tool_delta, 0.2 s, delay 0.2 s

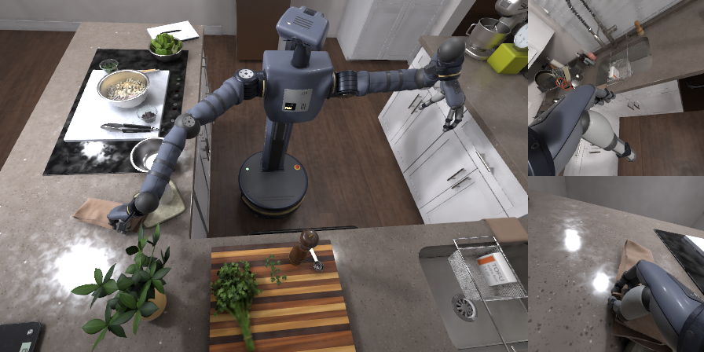R -467 949 328, -18 93 -32, -94 -7 34, 0, tips 16 38 121, 17 56 122, 6 43 67, -9 40 60, -21 40 54. L 665 620 666, 0 100 0, -50 0 87, 96, tips 15 12 123, 21 -106 124, 4 -106 125, -13 -107 122, -28 -104 102. Camera 965, 6 85 53, 100 -7 0

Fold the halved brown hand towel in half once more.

R500504500498500499500t501513496i502489496m500501496r499501497l500501498 L500500500
